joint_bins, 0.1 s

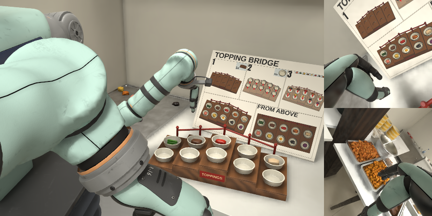R joints 79 83 -64 141 -143 94 -127, 390 -210 284, 0 0 -100, 100 0 0, 81, tips 13 -10 103, 18 89 104, 3 89 105. L joints 11 14 29 120 32 -141 103, 345 501 121, 7 -1 -100, -8 -100 1, 11, tips 13 -23 104, 13 -56 105, 5 -37 62. Torso joints 325. Base. Camera 420 -430 557, -18 89 -43, 98 19 0

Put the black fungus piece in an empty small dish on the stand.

128 128 128 128 128 128 128 255 128 128 128 128 128 128 128 128 128 127 136 134 121 132 132 126 34 128 128 128 128 128 128 128 128 128 128 128 128 128
